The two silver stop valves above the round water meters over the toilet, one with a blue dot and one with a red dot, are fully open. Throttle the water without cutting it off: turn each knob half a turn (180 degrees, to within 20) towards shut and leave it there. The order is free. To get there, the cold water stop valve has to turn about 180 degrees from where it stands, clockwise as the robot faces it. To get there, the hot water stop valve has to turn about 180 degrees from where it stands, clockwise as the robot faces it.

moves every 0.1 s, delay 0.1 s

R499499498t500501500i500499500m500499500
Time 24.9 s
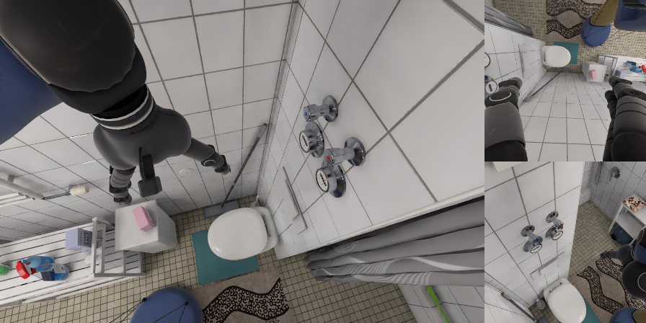C563 R472593285500600500403500474152t500408677i515590678m485590678e376552228

R500499499498498500500t500509500i500491500m500491500
R502500500495496500500t500512500i500488500m500488500
R505501502491493499500t500511499i500489499m500489499
R508503503488490499500t500508499i500490499m500490499
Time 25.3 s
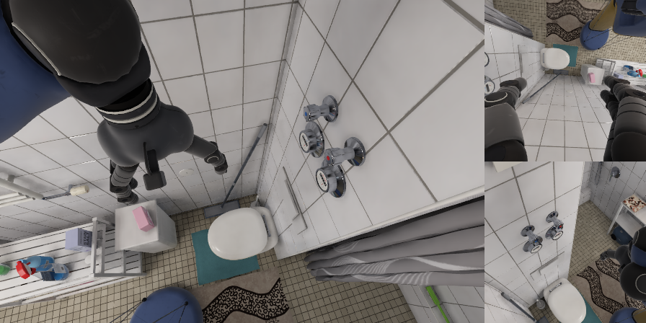C563 R473594285500600495405498470138t500419677i515579679m485579679e376553230

R511504505484486499500t500506500i500489500m500489500
R514505506481483499500t500506500i500488500m500488500
R517506508478481498500t500506500i500488500m500488500
R518508508476480498500t500507500i500488500m500488500
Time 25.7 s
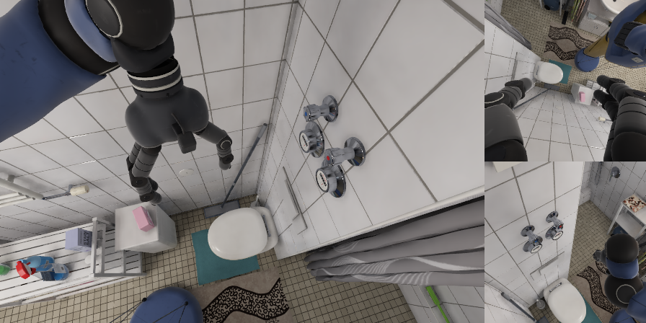C563 R479596288504596471413489452115t500428677i515565678m485565678e373559243

R520510508475479498500t500508500i500490500m500490500
R522511509475478498500t500509500i500495500m500495500
R525511508475477498500t500509500i500496500m500496500
R527511508474476498500t500509500i500498500m500498500
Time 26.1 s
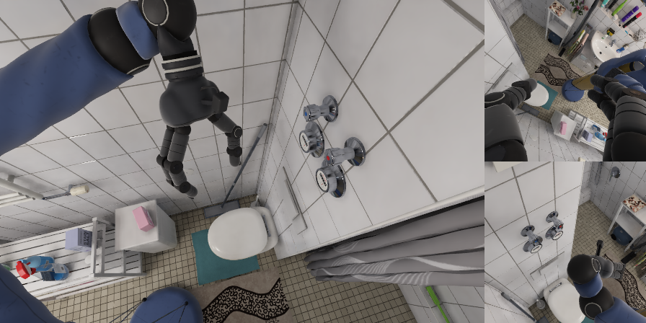C563 R488600292519579442431469435095t500438677i515555678m485555678e367577266

R530512508474476498500t500501500i500495500m500495500
R533514510474476498500t500510500i500488500m500488500
R538516512475476499500t500499500i500499500m500499500
R542518514476476498500t500510500i500496500m500496500
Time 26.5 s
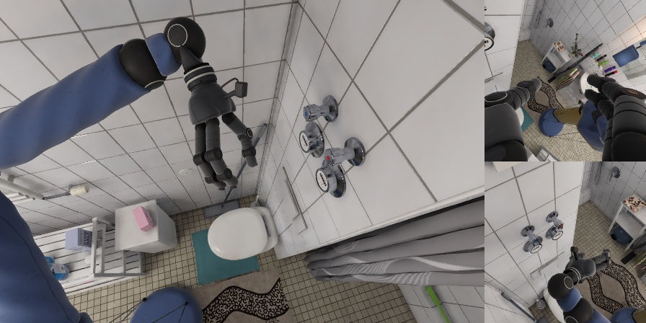C563 R503606297542555427453444431078t500446677i515547678m485547678e362599286

R546520513478477497500t500499500i500506500m500506500
R547520513481477496500i500505500m500505500e499539522
R544519512483476496500e496529514
R538516509485475495500
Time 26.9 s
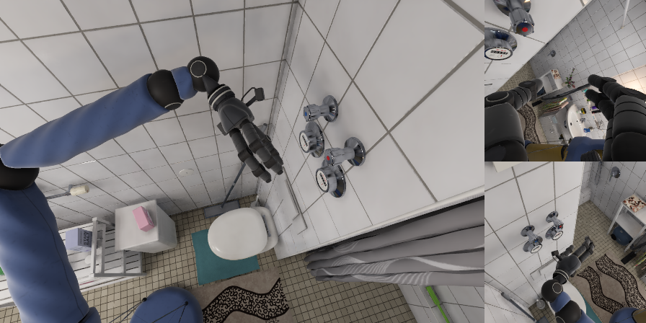C563 R523614304566532431473425439083t500446677i515551678m485551678e362618298

R529513507486474495500
R520509504487474495500
R513507502487474495500e477515495
R509505500487474496500
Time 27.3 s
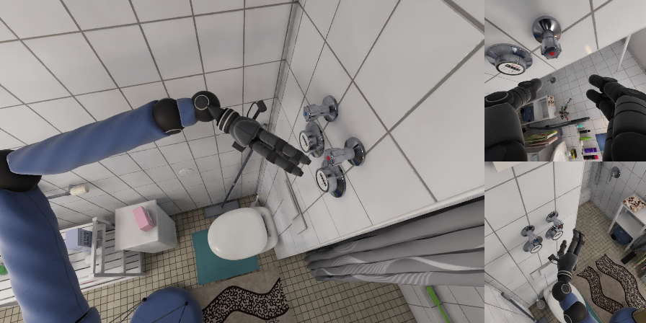C563 R536620308587515454488415449084t500446677i515553678m485553678e355627299

R506504498487475496500
R505503497487476496500
R504503496487476496500e488499493
R503501496487476497500e493491492
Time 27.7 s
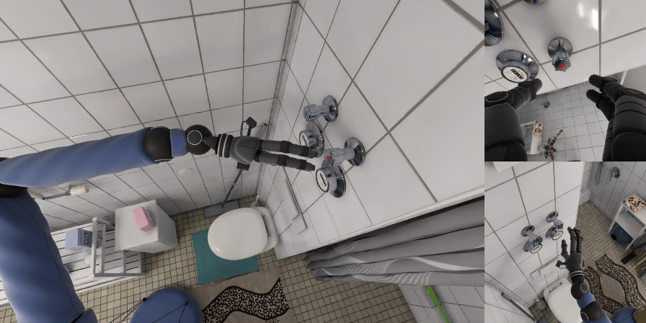C563 R539622309599505484499407464084t500446677i515553678m485553678e347630296

R502500495488477497500e498487493
R501499494490480497500e503486495
R501499495492484497500e506484496
R501499496493487498500
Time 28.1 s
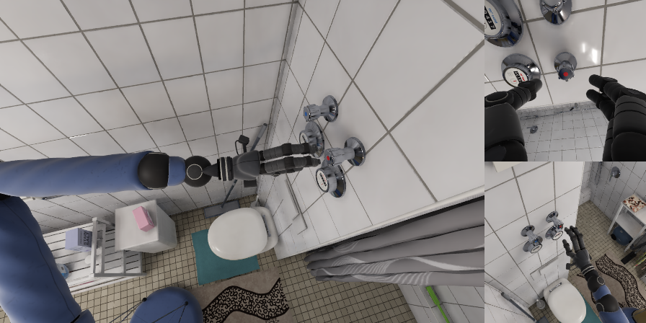C563 R541623309599501514504402480084t500446677i515553678m485553678e345625293

R501499497495491498500
R500497497497494499500
hold
R498497497
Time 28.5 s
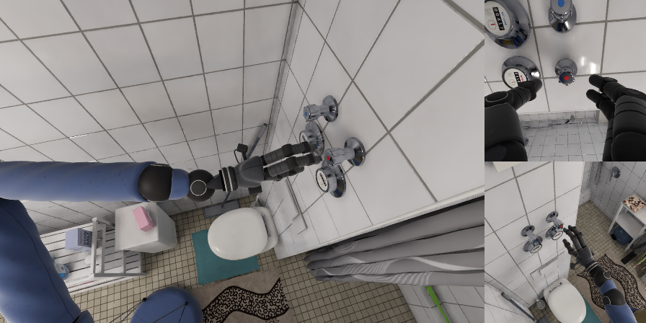C563 R541623309597500525504401487084t500446677i515553678m485553678e347619291

hold
hold
hold
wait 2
R498497496
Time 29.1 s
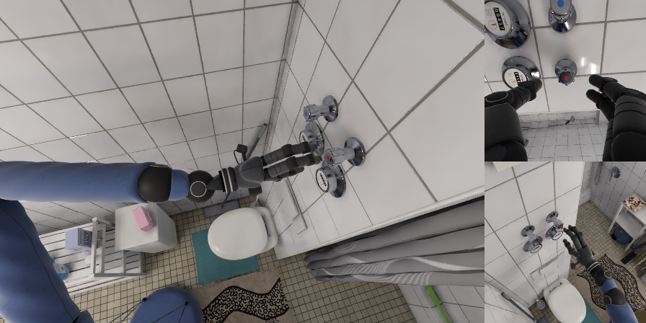C563 R541623309597500526504401487084t500446677i515553678m485553678e347619291

hold
R498497497
hold
R499498498
Rt500501500i500498500m500498500
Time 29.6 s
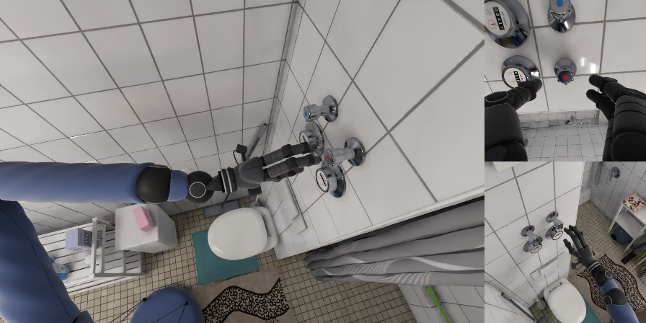C563 R541623309597500526504401487084t500446677i515553678m485553678e347619291

R505498499t500510500i500490500m500490500
R512498501t500512500i500488500m500488500
R521498503t500512500i500488500m500488500e524498512
R527498503t500512500i500488500m500488500e529497513
